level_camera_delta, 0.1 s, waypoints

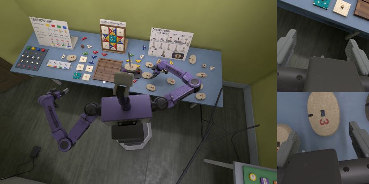R 131 1247 687, -44 90 7, 16 0 99, 94. L -663 1083 440, 0 71 71, 100 0 0, 94. Base. Camera 1331, -1 93 36, 100 1 0

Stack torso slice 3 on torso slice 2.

R509508497500500498500 L500500500500501500500 B500500500
